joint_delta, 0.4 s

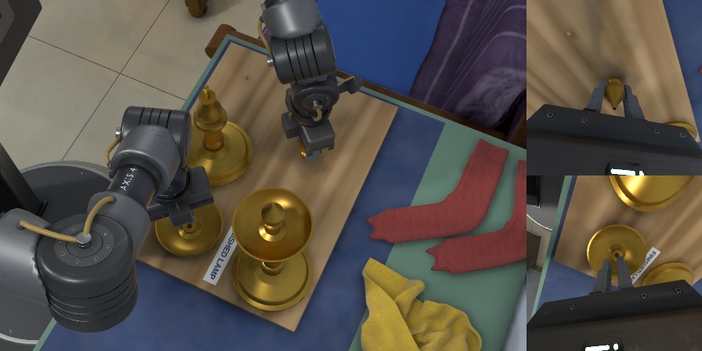R joints 95 7 -110 110 -68 -4 -113, 436 -52 847, 2 3 -100, 83 56 4, 12. L joints 96 10 -124 75 -60 13 12, 595 149 821, 0 1 -100, 58 -81 0, 31. Torso joints 706. Camera 710 -479 1983, -13 42 -90, 96 28 -1

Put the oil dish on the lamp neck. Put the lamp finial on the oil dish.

R492534517549504454642500 L500500500499501499500469
